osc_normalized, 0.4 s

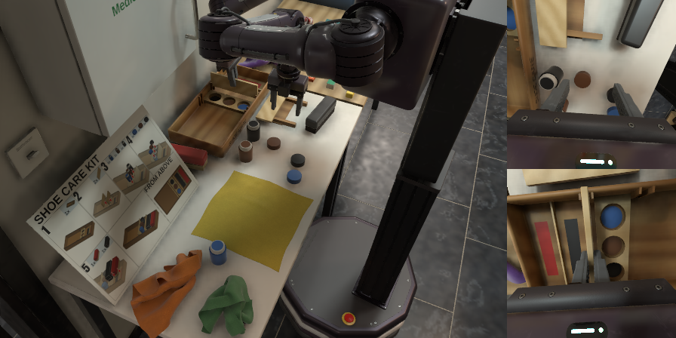R 579 -136 835, -13 -2 -99, -10 100 -1, 7. L 328 -39 892, 0 0 -100, -99 -14 0, 68. Base. Camera -113 927 1781, 34 -58 -74, -87 -50 0

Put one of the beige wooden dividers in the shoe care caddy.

[0.009, -0.001, -0.053, 0.011, 0.009, -0.001, 0.92, 0.000, 0.000, 0.000, 0.000, 0.000, 0.000, -0.24, 0.000, 0.000, 0.000]
